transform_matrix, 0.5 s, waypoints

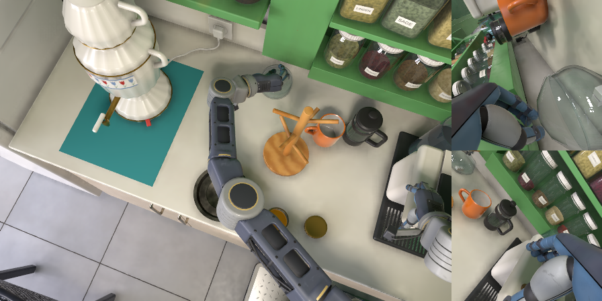R 496 100 1249, 0 0 -100, 100 0 0, 81, tips 13 -10 103, 18 89 104, 3 89 105, -11 90 102. L 810 486 1086, 88 -8 -46, -2 98 -20, 10, tips 12 -27 104, 16 -49 106, 3 -50 105, -10 -43 102. Camera 242 433 2065, 28 11 -95, 36 -93 0
right matrix: 0.000 1.000 -0.002 0.496 1.000 0.000 -0.001 0.100 -0.001 -0.002 -1.000 1.249; gripper: 0.081; thumb: 0.013 -0.010 0.103; index: 0.018 0.089 0.104; middle: 0.003 0.089 0.105; ring: -0.011 0.090 0.102
left matrix: -0.467 -0.019 0.884 0.810 -0.183 0.980 -0.076 0.486 -0.865 -0.198 -0.461 1.086; gripper: 0.010; thumb: 0.012 -0.027 0.104; index: 0.016 -0.049 0.106; middle: 0.003 -0.050 0.105; ring: -0.010 -0.043 0.102

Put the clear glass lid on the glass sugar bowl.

left matrix: -0.467 -0.018 0.884 0.810 -0.183 0.980 -0.077 0.485 -0.865 -0.198 -0.461 1.085; gripper: 0.000; thumb: 0.013 -0.045 0.098; index: 0.016 -0.032 0.098; middle: 0.004 -0.045 0.103
